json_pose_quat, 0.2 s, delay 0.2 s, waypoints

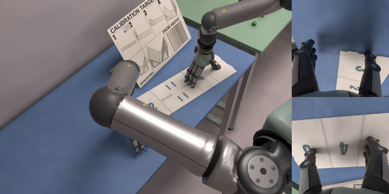R 603 -153 17, 0 1 -100, -1 100 1, 126, tips 0 -77 144, 23 74 147, 0 74 147, -23 74 147. L 529 288 28, -17 11 -98, 99 3 -17, 126, tips 0 76 145, 23 -74 147, 0 -74 147, -23 -74 147. Base. Camera -34 549 1020, 54 -33 -78, -58 -81 -6
{"right": {"position": [0.603, -0.153, 0.017], "rotation": [0.001, -0.005, 1.000, 0.003], "gripper": 0.126, "thumb": [0.000, -0.077, 0.144], "index": [0.023, 0.074, 0.147], "middle": [0.000, 0.074, 0.147], "ring": [-0.023, 0.074, 0.147]}, "left": {"position": [0.529, 0.288, 0.028], "rotation": [0.098, -0.696, -0.711, 0.022], "gripper": 0.126, "thumb": [0.000, 0.076, 0.145], "index": [0.023, -0.074, 0.147], "middle": [0.000, -0.074, 0.147], "ring": [-0.023, -0.074, 0.147]}, "base": [0.000, 0.000, 0.000]}

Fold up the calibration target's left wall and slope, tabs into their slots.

{"right": {"position": [0.603, -0.153, 0.007], "rotation": [-0.001, 0.000, 1.000, 0.000], "thumb": [0.000, -0.075, 0.145]}, "left": {"position": [0.529, 0.286, 0.035], "rotation": [0.038, -0.705, -0.703, 0.087]}}
